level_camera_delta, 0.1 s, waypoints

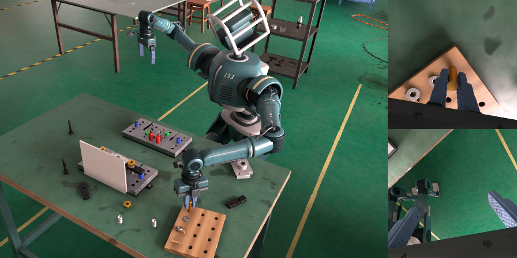R -205 737 1727, 0 100 0, -58 0 82, 110. L 36 948 907, 0 100 0, 92 0 39, 15. Base. Camera 1003, 3 56 83, 100 -5 0

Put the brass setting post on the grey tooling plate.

L502477503500499500485
